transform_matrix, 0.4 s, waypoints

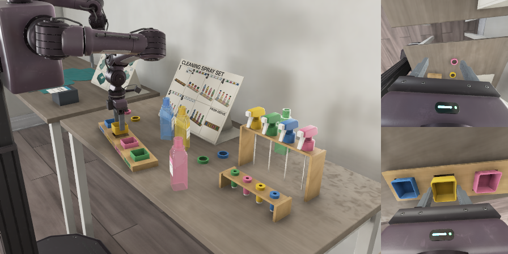R 360 -26 68, 0 0 -100, -18 -98 0, 57. L 477 347 236, 0 0 -100, 98 -17 0, 80. Base. Camera -292 -1341 679, 57 72 -40, 79 -62 0
right matrix: 0.984 -0.180 -0.001 0.360 -0.180 -0.984 0.002 -0.026 -0.001 -0.002 -1.000 0.068; gripper: 0.057
left matrix: 0.173 0.985 0.003 0.477 0.985 -0.173 -0.001 0.347 -0.001 0.003 -1.000 0.236; gripper: 0.080
base: 0.000 0.000 0.000

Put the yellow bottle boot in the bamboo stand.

right matrix: 0.984 -0.179 0.001 0.360 -0.179 -0.984 0.003 -0.026 0.000 -0.003 -1.000 0.064; gripper: 0.052
left matrix: 0.184 0.983 0.001 0.478 0.983 -0.184 -0.002 0.346 -0.001 0.001 -1.000 0.236
